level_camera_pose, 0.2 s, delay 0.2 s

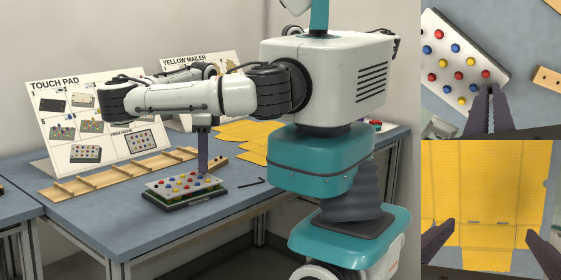R 261 405 1557, 0 100 0, 61 0 -79, 126. L -20 476 1242, 0 100 0, 4 0 100, 8. Base. Camera 1354, 0 30 95, 100 0 0
R565601639500600500561500421126 L495619561500600500504500600008 B500500500

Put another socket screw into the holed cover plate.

L495619561501600500580499560006
